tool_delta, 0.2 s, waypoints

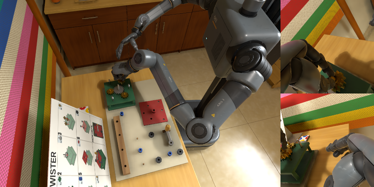R -50 712 728, 13 60 -79, -99 3 -14, 96, tips 17 -13 122, 29 106 123, 6 107 125, -18 107 121. L -83 693 549, -7 100 2, 96 7 -25, 0, tips 17 -38 123, 24 -55 125, 6 -45 63, -14 -43 56. Base. Camera 827, 2 84 55, 100 -2 0

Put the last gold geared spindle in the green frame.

R500500500t500500500 L500501512501500499501t503488496i499511495m500500500r500501501 B500500500
